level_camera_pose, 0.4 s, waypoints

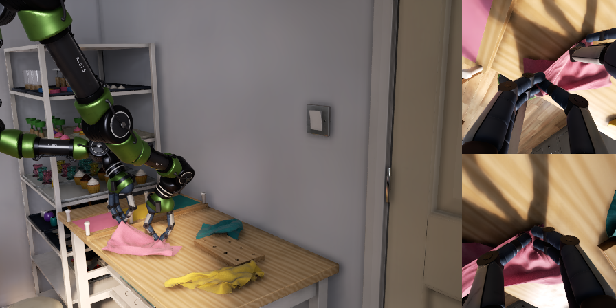R -243 585 1430, 1 100 0, 100 -1 -2, 2, tips 0 -22 144, 12 -3 145, -12 -3 145. L -366 509 1411, -1 100 0, 92 1 -39, 0, tips 0 8 145, 12 1 146, -12 -4 147. Base. Camera 1383, -1 21 98, 100 3 0
R439646608501600500600499498002t500500500i500500500m500500500 L409627603499600500592501461000t500500500i500500500m500500500 B500500500

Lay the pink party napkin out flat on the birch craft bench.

R439645606501600500600499496000t500509498i500496498m500497498 L409628603498600501592502462000t500491496i500506497m500508496
